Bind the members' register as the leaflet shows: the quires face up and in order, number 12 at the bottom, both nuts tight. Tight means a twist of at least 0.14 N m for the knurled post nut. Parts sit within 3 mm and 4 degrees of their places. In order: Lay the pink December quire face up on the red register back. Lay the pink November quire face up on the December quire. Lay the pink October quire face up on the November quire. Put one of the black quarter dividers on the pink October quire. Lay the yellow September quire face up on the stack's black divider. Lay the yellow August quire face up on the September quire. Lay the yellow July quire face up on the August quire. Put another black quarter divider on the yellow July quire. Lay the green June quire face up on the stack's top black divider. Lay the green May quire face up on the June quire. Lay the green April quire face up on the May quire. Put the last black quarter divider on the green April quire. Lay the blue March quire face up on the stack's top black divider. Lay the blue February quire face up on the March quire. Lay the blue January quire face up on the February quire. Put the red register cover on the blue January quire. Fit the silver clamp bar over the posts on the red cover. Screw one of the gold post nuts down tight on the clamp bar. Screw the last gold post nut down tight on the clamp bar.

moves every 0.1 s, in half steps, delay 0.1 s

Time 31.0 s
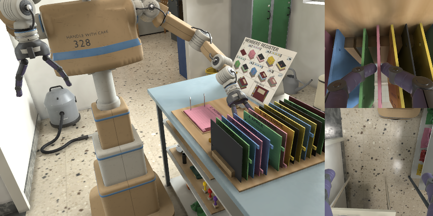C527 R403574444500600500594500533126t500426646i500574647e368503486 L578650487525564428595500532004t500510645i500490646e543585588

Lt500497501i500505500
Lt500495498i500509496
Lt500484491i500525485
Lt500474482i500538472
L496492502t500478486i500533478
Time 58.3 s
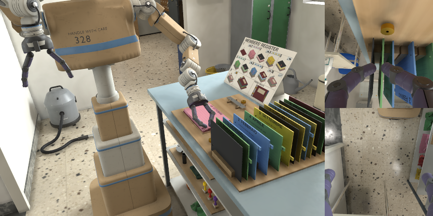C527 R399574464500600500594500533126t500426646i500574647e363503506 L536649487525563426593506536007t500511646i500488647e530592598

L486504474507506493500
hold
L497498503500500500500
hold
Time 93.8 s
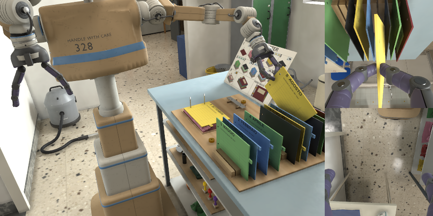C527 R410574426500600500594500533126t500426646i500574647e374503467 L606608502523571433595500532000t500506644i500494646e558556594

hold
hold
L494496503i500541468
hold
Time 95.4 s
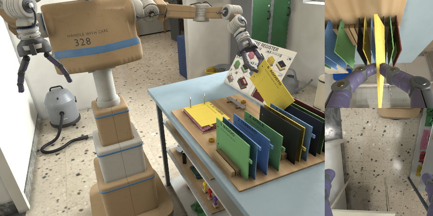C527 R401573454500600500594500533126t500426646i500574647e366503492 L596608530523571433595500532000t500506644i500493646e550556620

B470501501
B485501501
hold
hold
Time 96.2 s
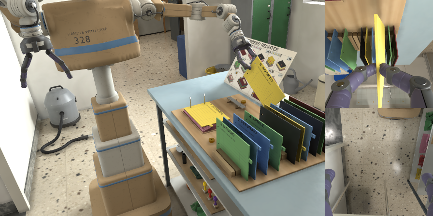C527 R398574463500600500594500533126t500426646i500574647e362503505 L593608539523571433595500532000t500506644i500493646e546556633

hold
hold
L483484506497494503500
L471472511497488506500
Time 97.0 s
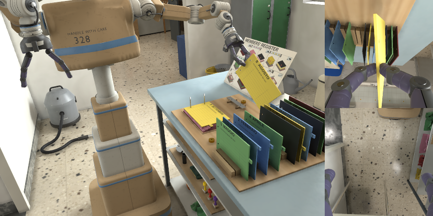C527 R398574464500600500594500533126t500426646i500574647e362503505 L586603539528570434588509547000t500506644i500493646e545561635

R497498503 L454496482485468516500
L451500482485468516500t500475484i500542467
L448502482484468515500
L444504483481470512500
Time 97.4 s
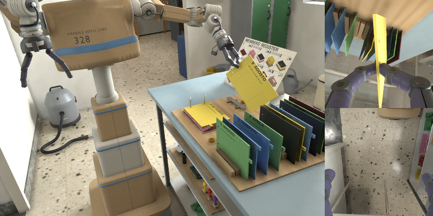C527 R398574463500600500594500533126t500426646i500574647e362503505 L577604535536567435572524565000t500507644i500493646e544564634

L442508486476472514500
L442512489474474514500
L443516493472478512500e464562513
L443518499471480514500e445578520
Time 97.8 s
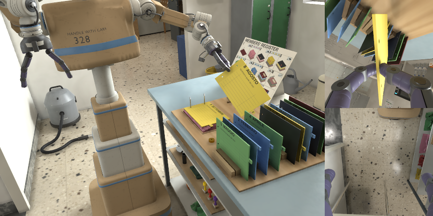C527 R398574463500600500594500533126t500426646i500574647e362503505 L565606531543560433554542573000t500507644i500493646e541573634

L442520506467484515500
L445520509465488514500
L448522517465490514500
L454524523465492514500
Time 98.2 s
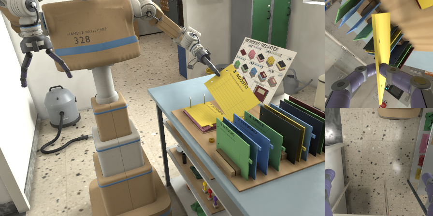C527 R398573464500600500594500533126t500426646i500574647e362503505 L554611532545549425540564566000t500507644i500493646e524591640

L458524527465494514500
L460526531464496515500
L466526534462500517500
L469526536462502517500t500475485i500542465
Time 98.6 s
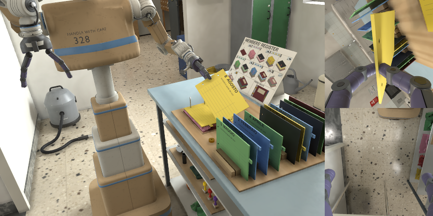C527 R398574464500600500594500533126t500426646i500574647e363503505 L546617537543535417529582549000t500506644i500493647e499602649

L470526538464504518500
L469526539465504520500
L472526542465506520500
L473528543467508521500
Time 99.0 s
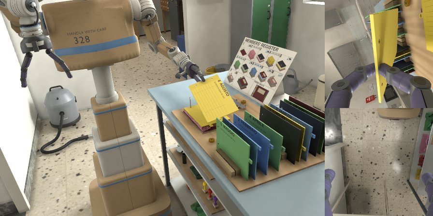C527 R398574464500600500594500533126t500426646i500574647e363503505 L540623545537518409517595526000t500506644i500493647e486600656

L475534550468510522500
L474540560470508521500
L472546567476506516500
L472550567486504509500
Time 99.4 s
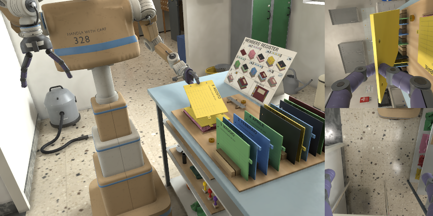C527 R398574464500600500594500533126t500426646i500574647e363503505 L534631557531503405503600504000t500506644i500493647e480597660

L482546552493504504500
L488536533
L493520516499500499500
hold
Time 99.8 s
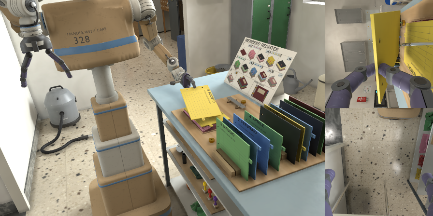C527 R398574464500600500594500533126t500426646i500574647e363503505 L531640566529500404500600500000t500506644i500493647e479596661

hold
hold
hold
hold
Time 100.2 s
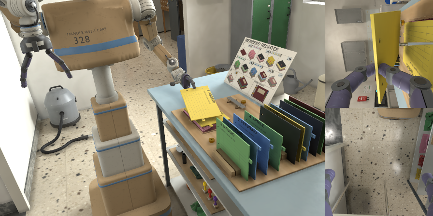C527 R398574464500600500594500533126t500426646i500574647e363503505 L531641566529500404500600500000t500506644i500493647e479597660

L500498500
hold
L500498500t500476486i500543464
hold
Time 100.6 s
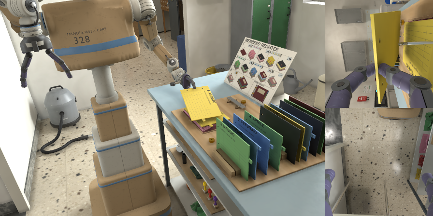C527 R398574464500600500594500533126t500426646i500574647e363503505 L531641566529500404500600500000t500506644i500493647e479597660

hold
hold
L500500500500492500500
L503504500500484500500
L504506498500482497500
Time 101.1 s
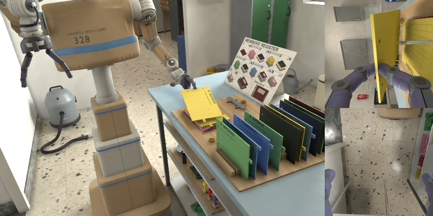C527 R398574464500600500594500533126t500426646i500574647e363503505 L532641566532500405500600500000t500506644i500493647e478597660

L503506497500484497500
L501508499499488499500
L500510500
L499514501
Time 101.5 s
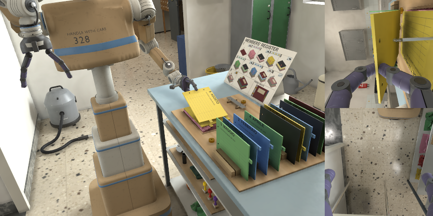C527 R398574463500600500594500533126t500426646i500574647e363503505 L533644565542500409501600500000t500506644i500493647e472600657

L499514501
L499510501
hold
hold
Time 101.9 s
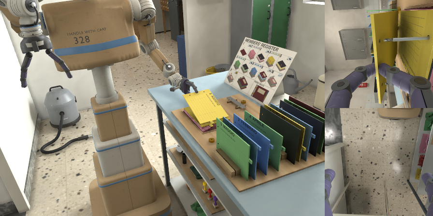C527 R398574464500600500594500533126t500426646i500574647e363503505 L533647565542499409501600500000t500506644i500493647e473601655

hold
L499498501501502499500
L499502499
L499506499
L497506500
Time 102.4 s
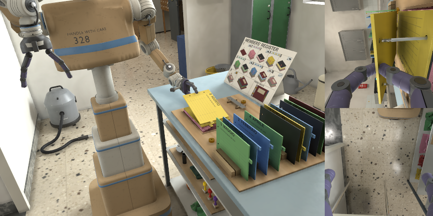C527 R398574464500600500594500533126t500426646i500574647e363503505 L533647565541500409502600501000t500506644i500493647e474601655

L499506501
L499506501t500477487i500543463
hold
hold
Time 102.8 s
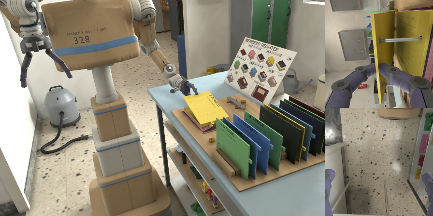C527 R398574464500600500594500533126t500426646i500574647e363503505 L533649565541500409502600501000t500507644i500493647e474602654

hold
L499510501504500501500t500487494i500526485
L499522501511500502500t500499500i500501500
L499522499521500506500t500502500i500498500
L500514497531500510500t500502499i500498499
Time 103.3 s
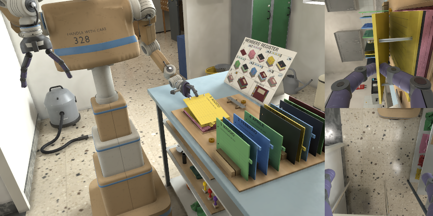C527 R398574464500600500594500533126t500426646i500574647e363503505 L533652565541506409500600506000t500508645i500491647e475602653

L500512494537500513500i500499499
L500510497536500512500
L497508503531500510500
L496508507526500508500
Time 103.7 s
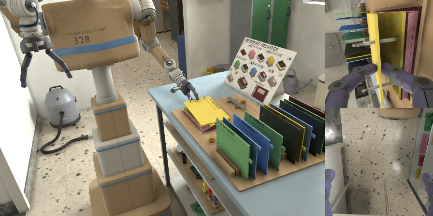C527 R398574463500600500594500533126t500426646i500574647e363503505 L533657564539534414491594533004t500510644i500490647e476598659

L492506517514500505500
L490502526
L481492526
L478480521503502497500i500499500
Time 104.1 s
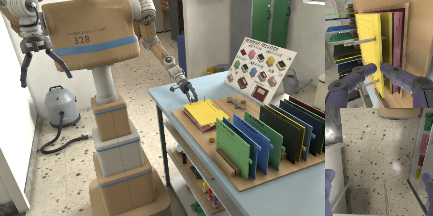C527 R398574464500600500594500533126t500426646i500574647e363503505 L532658568538540417489591539004t500510644i500489647e475596661

L492450520508508491500t500500501
L518422519515516484500t500501501
L557418509519524477500t500502501
L592426496523532470500
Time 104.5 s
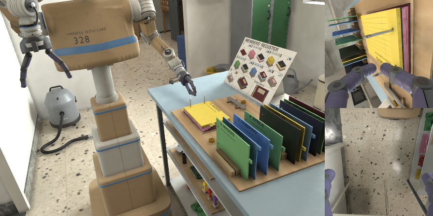C527 R398574464500600500594500533126t500426646i500574647e363503505 L533646572535544417500588547005t500510645i500489647e476589668

L611444475524534465500t500501501
L613458458526534464500
L603472446524534462500
L589484438521532463500
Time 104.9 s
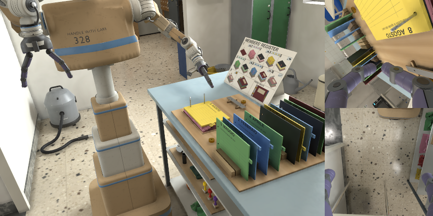C527 R398574464500600500594500533126t500426646i500574647e363503505 L556637566527551418533575558007t500512646i500489647e504581668

L577498430521532460500
L566506427521532460500
L556514426521532460500
L543520428521530460500
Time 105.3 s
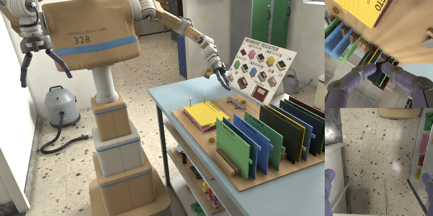C527 R398574463500600500594500533126t500426646i500574647e363503505 L572637550522556420566552555007t500512646i500489647e526578653

L535522431523530458500
L526524437521530460500
L522528438520530461500
L517530444519526465500
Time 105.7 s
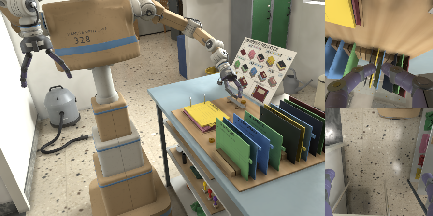C527 R398574463500600500594500533126t500426646i500574647e362503505 L580643536523561424588521543007t500512646i500489647e537578636

L511532456515520473500
L509530470509514481500
L504516484505506489500
L498502496
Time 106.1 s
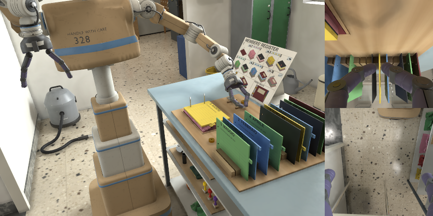C527 R398574463500600500594500533126t500426646i500574647e362503505 L584650527524564427595501532007t500512646i500489647e539582623

hold
hold
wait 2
L496496502
hold
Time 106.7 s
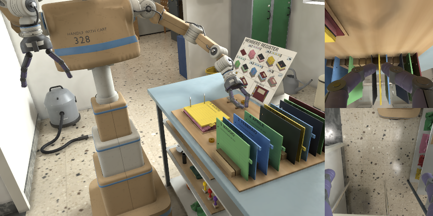C527 R398574463500600500594500533126t500426646i500574647e362503505 L584651527525564427595500532007t500512646i500489647e538583622

hold
hold
B502500500
B508500500
B518500500
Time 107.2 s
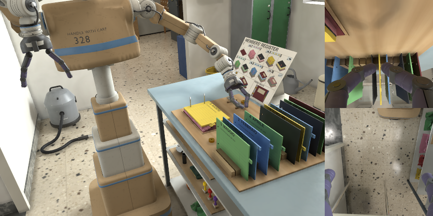C527 R398573463500600500594500533126t500426646i500574647e362503505 L584650527525564427595500532007t500512646i500489647e538583621

B527500500
B532499500
B536499500
B537500500
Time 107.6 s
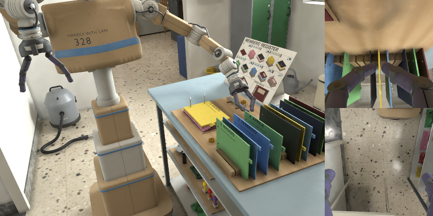C527 R402574452500600500594500533126t500426646i500574647e366504495 L588651515525564427595500532007t500512646i500489647e542583611

B535500500
B529499500
B521500500
B511500500
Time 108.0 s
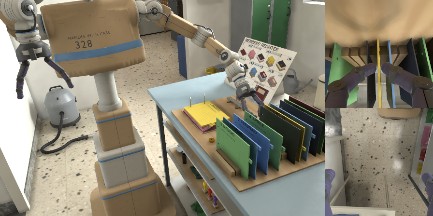C527 R407574438500600500594500533126t500426646i500574647e370503482 L592651502525564428595500532007t500512646i500489647e546583599

hold
L495494506
hold
hold
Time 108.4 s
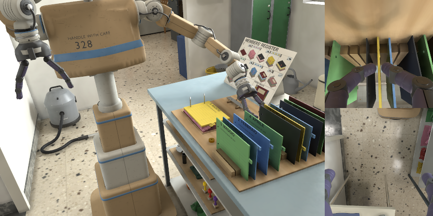C527 R407573438500600500594500533126t500426646i500574647e370503479 L592650502525564427595500532007t500512646i500489647e547582596

hold
hold
hold
L497494500
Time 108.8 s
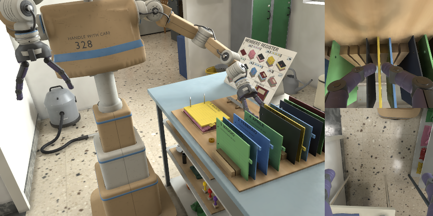C527 R407574437500600500594500533126t500426646i500574647e371503479 L593651501525564427595500532007t500512646i500489647e547583596

L502494486
L506494470
L507492466
L506494470
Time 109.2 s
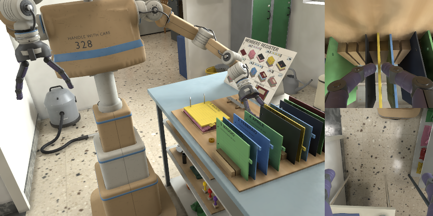C527 R407573438500600500594500533126t500426646i500574647e371503479 L594650497525564427595500532007t500512646i500489647e547583592

L505496477
L504494484
hold
L496494502
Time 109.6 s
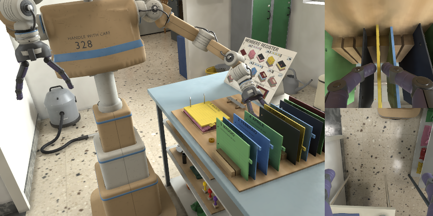C527 R407573438500600500594500533126t500426646i500574647e371503479 L596650492525564427595500532006t500512646i500489646e547584586

L496496504
hold
hold
hold
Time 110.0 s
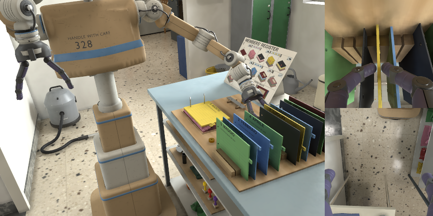C527 R407573437500600500594500533126t500426646i500574647e371503479 L595650493525564427595500532006t500512646i500489646e547584586

Lt500495500i500504500
Li500505500
Lt500495500i500505500
Lt500495498i500507497
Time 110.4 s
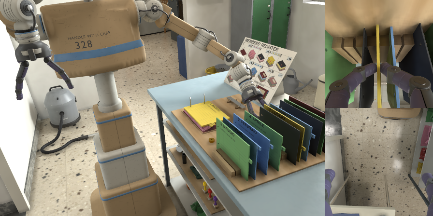C527 R407573438500600500594500533126t500426646i500574647e371503479 L595650493525564427595500532002t500509647i500491647e547584586

Lt500484491i500523487
L496496502t500474483i500537474
L496492502t500471480i500541468
L496476504501500501500
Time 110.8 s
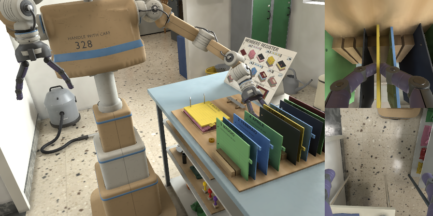C527 R407574437500600500594500533126t500426646i500574647e371503479 L595650493525564427595500532000t500506645i500492646e547584586

L496456507506500503500i500541469
L495434509509500503500t500472482
L493418510509500503500
L493414510510500504500
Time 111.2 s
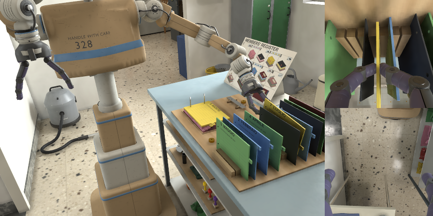C527 R407573438500600500594500533126t500426646i500574647e371503479 L595641494524568430595500532000t500506645i500492646e550580589

L496418510510502504500
L497428509509502503500
L496436507507500501500
L495442506504500501500
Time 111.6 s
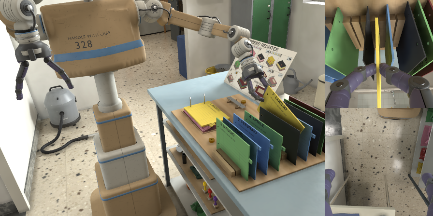C527 R407574437500600500594500533126t500426646i500574647e371503479 L594626495522573435595500532000t500506645i500492646e554570591

L495448506503500503500
L495446509
L495444509
L495446509
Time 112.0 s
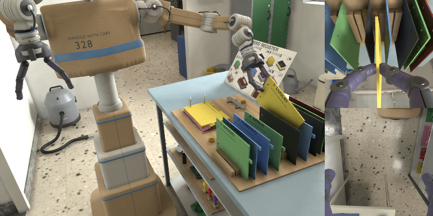C527 R407574437500600500594500533126t500426646i500574647e371503479 L594615497521575437595500532000t500506645i500492646e556565591

L496454507
L496470504
L496486504
hold
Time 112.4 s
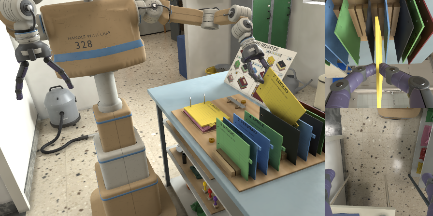C527 R407573438500600500594500533126t500426646i500574647e371503479 L594608497521575437595500532000t500506645i500492646e557561591

hold
hold
L496496502 B492500500
L496496502499500499500 B477500500
